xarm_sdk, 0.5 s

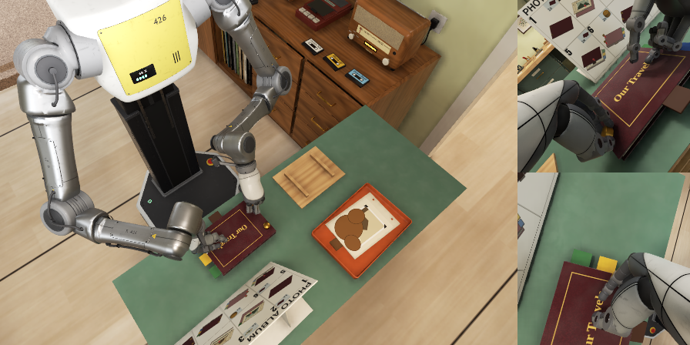R 519 -111 54, 24 67 -71, -23 -67 -71, 10, tips 16 32 134, 18 69 136, 8 47 80, -11 44 71. L 473 44 50, 0 2 -100, -96 30 0, 11, tips 16 -37 133, 26 -64 135, 6 -64 135, -11 -46 60. Base. Camera 851 -241 1108, -38 32 -87, 63 78 1
right.set_servo_cartesian([519.1, -111.3, 54.4, -134.9, -0.3, -19.2])
right.set_gripper_position(80)
right.move_thumb(15.5, 32.0, 134.0)
right.move_index(17.9, 68.8, 135.9)
right.move_middle(7.6, 47.2, 80.0)
right.move_ring(-10.7, 43.8, 71.0)
left.set_servo_cartesian([472.7, 43.9, 50.0, 180.0, 0.9, -107.2])
left.set_gripper_position(86)
left.move_thumb(16.4, -37.0, 133.5)
left.move_index(26.2, -64.0, 135.3)
left.move_middle(6.3, -63.6, 134.7)
left.move_ring(-10.8, -46.2, 60.0)
base.move(0.0, 0.0, 0.0)

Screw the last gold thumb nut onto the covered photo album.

right.set_servo_cartesian([519.4, -109.6, 49.3, -134.7, -0.1, -19.4])
right.set_gripper_position(140)
right.move_thumb(15.8, 32.7, 133.9)
right.move_index(12.4, 83.2, 136.7)
right.move_middle(6.3, 46.9, 79.9)
right.move_ring(-10.7, 43.8, 70.8)
left.set_servo_cartesian([471.2, 44.2, 46.3, 179.9, -0.1, -170.6])
left.set_gripper_position(5)
left.move_thumb(17.2, -48.9, 130.6)
left.move_index(24.5, -57.2, 132.8)
left.move_middle(6.9, -57.3, 132.4)
left.move_ring(-10.8, -45.4, 60.6)
base.move(-0.1, -0.1, 0.0)
